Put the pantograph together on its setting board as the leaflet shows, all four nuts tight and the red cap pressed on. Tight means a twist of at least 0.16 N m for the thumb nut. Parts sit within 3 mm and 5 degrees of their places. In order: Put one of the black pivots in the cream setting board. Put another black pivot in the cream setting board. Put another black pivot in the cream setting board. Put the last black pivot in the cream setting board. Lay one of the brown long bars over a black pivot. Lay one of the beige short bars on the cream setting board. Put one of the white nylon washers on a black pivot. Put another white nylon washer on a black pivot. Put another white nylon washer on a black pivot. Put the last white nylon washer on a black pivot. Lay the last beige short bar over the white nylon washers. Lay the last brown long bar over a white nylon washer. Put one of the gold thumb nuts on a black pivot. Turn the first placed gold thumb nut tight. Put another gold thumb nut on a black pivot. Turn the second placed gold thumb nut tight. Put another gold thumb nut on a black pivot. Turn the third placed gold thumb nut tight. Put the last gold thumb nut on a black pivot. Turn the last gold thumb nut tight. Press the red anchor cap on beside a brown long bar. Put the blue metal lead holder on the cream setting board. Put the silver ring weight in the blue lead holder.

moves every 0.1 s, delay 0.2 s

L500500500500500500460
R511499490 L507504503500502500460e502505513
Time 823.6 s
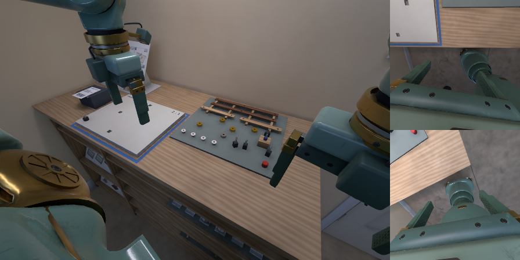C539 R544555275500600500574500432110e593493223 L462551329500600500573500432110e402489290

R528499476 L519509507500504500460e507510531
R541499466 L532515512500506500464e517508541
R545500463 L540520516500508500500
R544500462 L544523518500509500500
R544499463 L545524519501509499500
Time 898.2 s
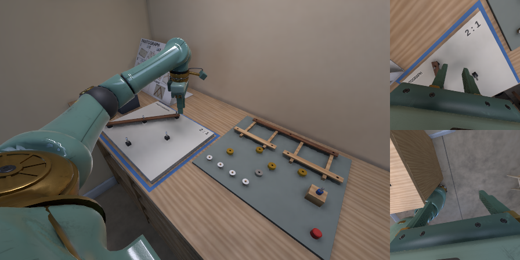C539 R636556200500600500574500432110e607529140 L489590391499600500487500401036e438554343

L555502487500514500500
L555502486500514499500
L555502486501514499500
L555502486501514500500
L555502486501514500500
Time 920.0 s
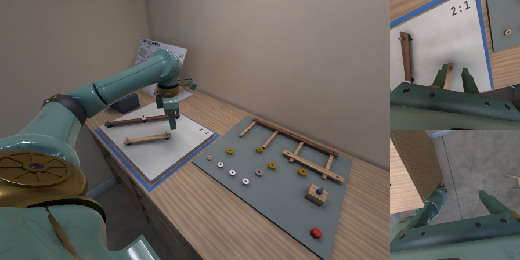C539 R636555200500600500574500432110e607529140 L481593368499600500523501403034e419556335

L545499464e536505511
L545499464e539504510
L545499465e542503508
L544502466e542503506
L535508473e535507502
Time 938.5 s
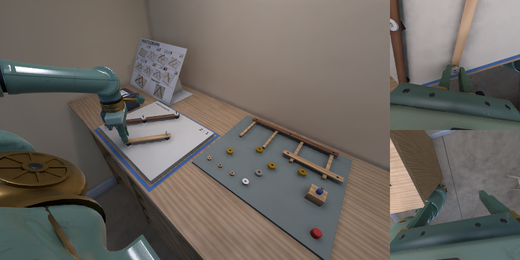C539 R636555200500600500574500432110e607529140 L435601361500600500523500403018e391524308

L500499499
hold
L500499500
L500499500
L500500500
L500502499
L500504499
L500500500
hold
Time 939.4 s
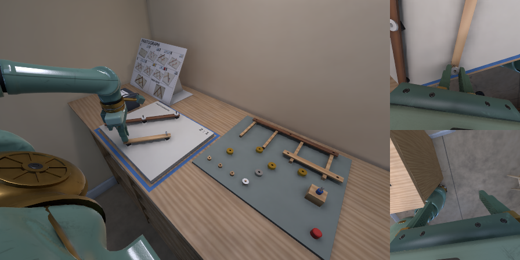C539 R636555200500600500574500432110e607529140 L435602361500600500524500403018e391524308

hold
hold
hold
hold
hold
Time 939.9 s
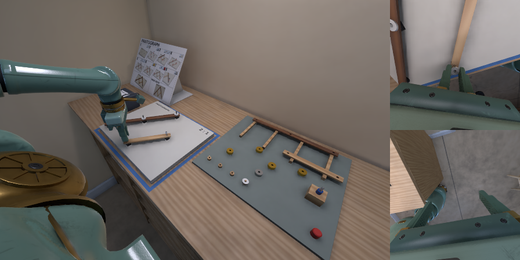C539 R636555200500600500574500432110e607529140 L435601361500600500523500403018e391524308

L499499499
hold
L500498500
hold
L500501501
L500504500
L500504500
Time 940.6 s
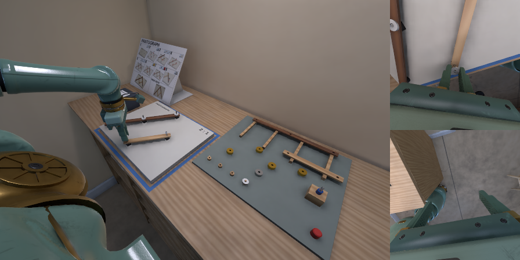C539 R636555200500600500574500432110e607529140 L435601361500600500523500403018e391524308

L500504500
L500504500
L499504499
L499505499
L500500500
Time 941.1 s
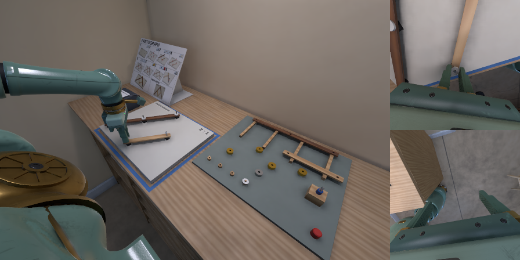C539 R636555200500600500574500432110e607529140 L435603361500600500523500403018e391524309

hold
L500500500
hold
hold
hold
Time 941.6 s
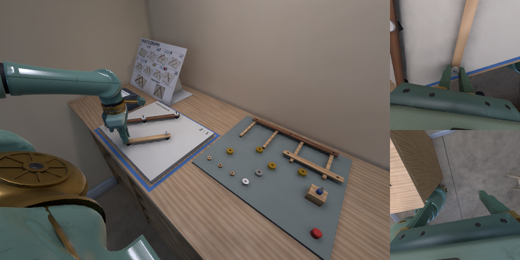C539 R636555200500600500574500432110e607529140 L435603361500600500523500403018e391524309

hold
L499500500501500505500
L498500500502500510500
L499501500501500508500
L500503499
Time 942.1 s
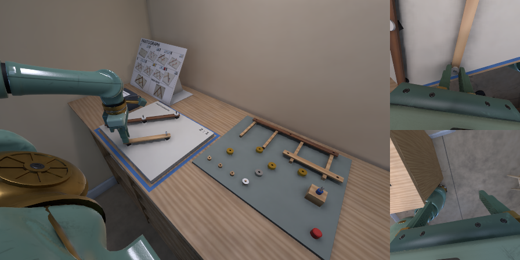C539 R636555200500600500574500432110e607529140 L435603361495600501523502403018e392524309

L499504499499500496500
L499500500500500500500
L500500500
hold
hold
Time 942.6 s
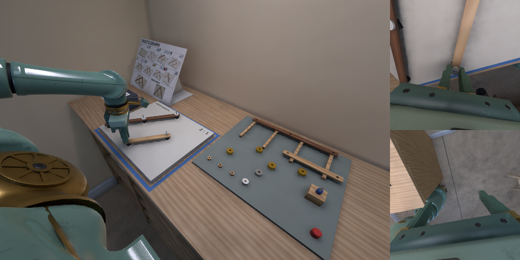C539 R636555200500600500574500432110e607529140 L435603361491600502523504403018e392525311

hold
hold
L500501500499500500500
L500501499496500497500
L500501499493500495500
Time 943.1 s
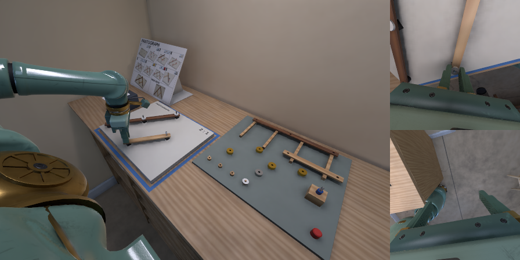C539 R636555200500600500574500432110e607529140 L435603361490599502523504403018e393525311

L500501500492500493500
L500502501493500494500
L499503500495499496500
L499504499499500498500
L500500500500500500500
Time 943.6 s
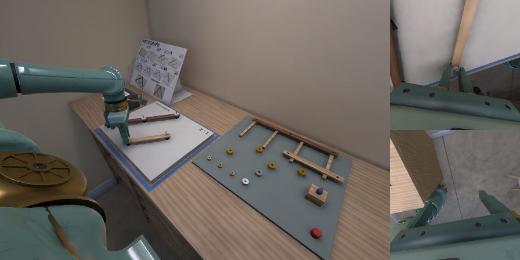C539 R636555200500600500574500432110e607529140 L435603361499600491523491403018e393526312

L500500501
hold
hold
hold
L499500500
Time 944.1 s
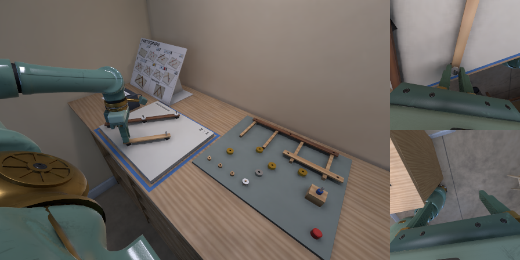C539 R636555200500600500574500432110e607529140 L435604361500599490524490403018e393526312

L499500501500500500514
hold
L500500500
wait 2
L500484500
L503469498
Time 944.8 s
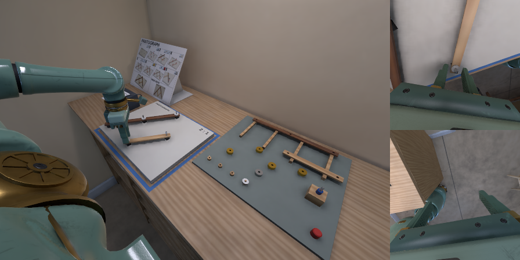C539 R636555200500600500574500432110e607529140 L435604362500599490524490403032e393527313

L518470492
L536481485500500500505
L547492481501500500500
L551498480501500500497
L552500479501500499500
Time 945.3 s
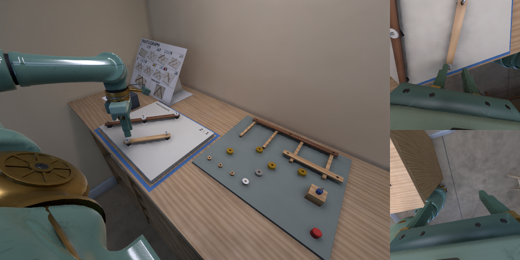C539 R636555200500600500574500432110e607529140 L443593359499600491524491403037e394525313

L552500479501500499500
L553500479
L553501479501500499500e537555530
L553501479e544546528
L552500478502500500500
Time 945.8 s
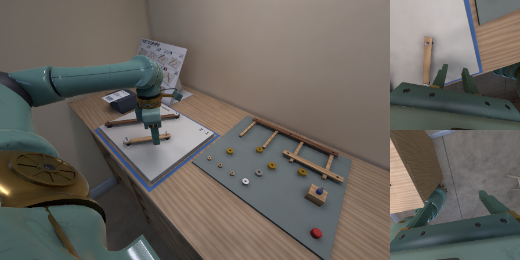C539 R636555200500600500574500432110e607529140 L471592348500600493524493403034e403541326

L552500478502500500500
L552499479
L552499479501500500500
L552499478502500500500
L552499478
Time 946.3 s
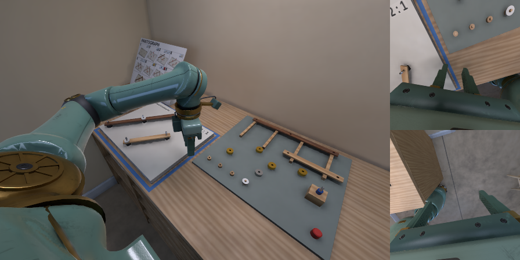C539 R636555200500600500574500432110e607529140 L499593337500600496523496403034e430558339

L552499478501500499500
L552500479
L549501480501500499500
L539507484
L527513489501500499500
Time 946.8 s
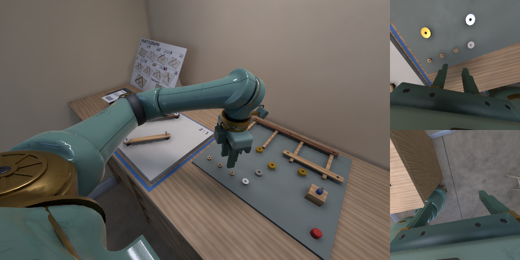C539 R636555200500600500574500432110e607529140 L527592326499600499523499403034e460558343

L513511494
hold
hold
hold
hold
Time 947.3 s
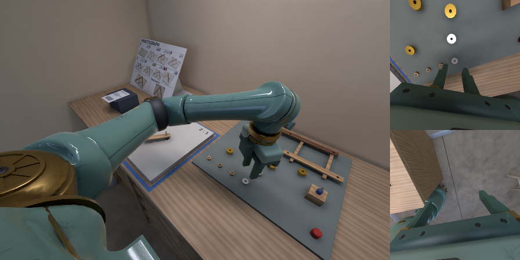C539 R636555200500600500574500432110e607529140 L540596321499600500523500403034e473561341

hold
L499511500
L499522501e496523494
L499528501
L500527501500499499500
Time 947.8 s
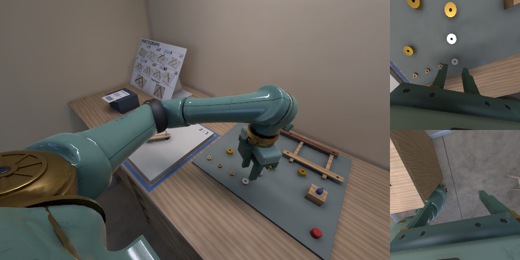C539 R636555200500600500574500432110e607529140 L539599321500600500523500403034e473562341

L500521500
L500514499
L500507500
hold
hold
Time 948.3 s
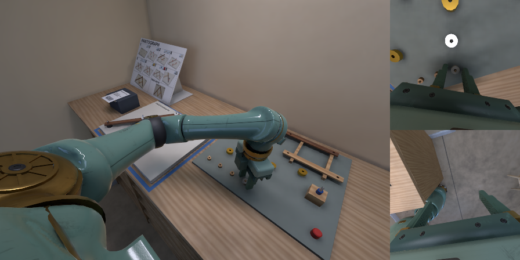C539 R636555200500600500574500432110e607529140 L540611321500600500524500403034e471573337

L499499499500500500466
hold
hold
hold
hold
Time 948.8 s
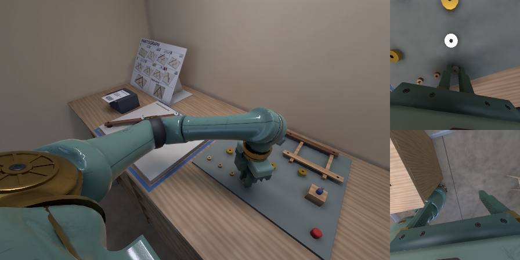C539 R636555200500600500574500432110e607529140 L539611321500600500524500403018e471573337

hold
L500485500
L499469501
L491460507e496469512
L481460513e485470512
L470473523e470480510
L461489530e458491507
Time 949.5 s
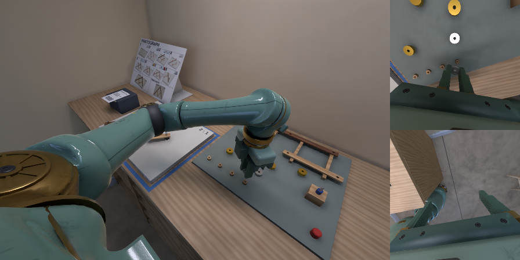C539 R636555200500600500574500432110e607529140 L537598323501600500524500403018e470565340

L456498533e453498503
L455499534e452499500
L455499534e454499497
L455500534e456498494
L456500534e458497492
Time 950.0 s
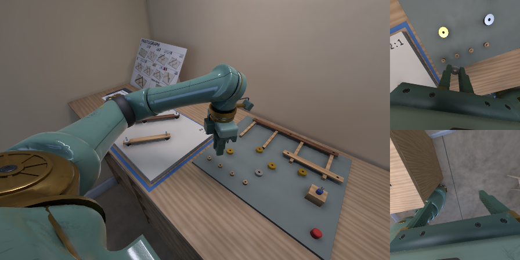C539 R636555200500600500574500432110e607529140 L516593339501600499524499403018e449560343

L456500533e461496490
L456500532
L456500533
L456500533
L458500532
